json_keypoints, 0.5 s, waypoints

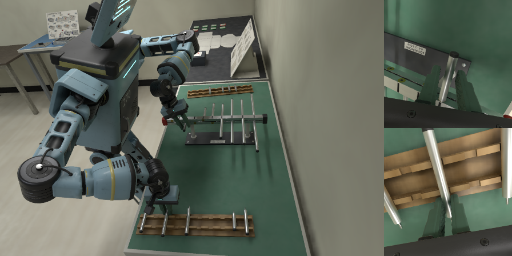R 329 -456 26, 0 0 -100, -100 -3 0, 10. L 353 -84 130, 34 0 -94, -94 0 -34, 24. Base. Camera 581 -953 808, -17 77 -61, 98 12 -12
{"right": {"points": [329.2, -456.8, 146.3, 343.9, -455.8, 26.3, 313.4, -456.8, 26.4]}, "left": {"points": [311.9, -83.4, 242.9, 332.4, -83.8, 122.6, 374.0, -83.8, 137.9]}, "base": [0.0, 0.0, 0.000]}

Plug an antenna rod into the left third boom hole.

{"right": {"points": [340.8, -424.4, 193.0, 350.9, -423.6, 73.0, 330.4, -424.3, 73.0]}, "left": {"points": [309.1, -33.2, 289.0, 325.8, -29.7, 168.1, 366.3, -18.4, 182.2]}, "base": [-0.1, 0.4, 0.000]}
